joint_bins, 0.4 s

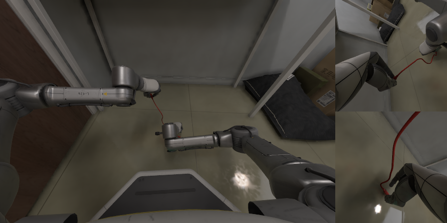R joints 45 27 -84 100 14 -99 99, 547 -96 39, -8 -25 -97, 96 -28 -1, 16, tips 15 28 134, 16 73 136, 7 47 80, -11 44 72. L joints 72 55 -77 125 41 -53 17, 626 58 337, 48 14 -87, -28 96 0, 0, tips 17 -39 134, 17 -60 136, 7 -49 68, -11 -47 60. Torso joints 57. Base. Head -3 48. Camera 132 -4 753, 67 -4 -75, -5 -100 0

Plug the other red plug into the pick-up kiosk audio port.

126 126 124 119 126 137 130 37 128 128 128 128 128 128 128 128 128 128 128 128 128 128 128 128 128 128 128 1 128 128 128 128 128 128 128 128 128 128 128 128 128 128 128 128 128 128
